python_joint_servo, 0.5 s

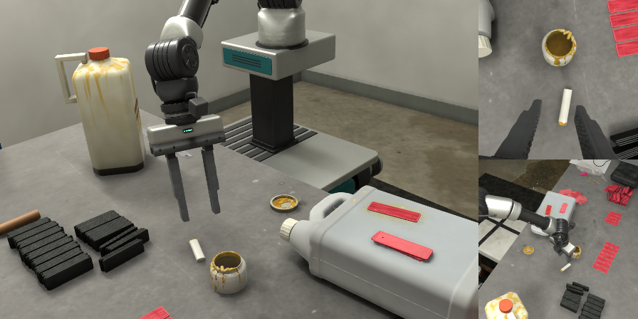R joints 65 64 5 55 8 49 -46, 394 -615 88, 25 -10 -96, -37 -93 0, 48. Torso joints 155. Camera 1020 -1039 576, -68 57 -46, 67 74 -6
arm.servo_j([1.128, 1.121, 0.079, 0.964, 0.148, 0.854, -0.810])
arm.gripper.move(0.048)
torso.move(0.155)

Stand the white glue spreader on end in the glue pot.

arm.servo_j([1.143, 1.202, 0.086, 0.892, 0.164, 0.818, -0.807])
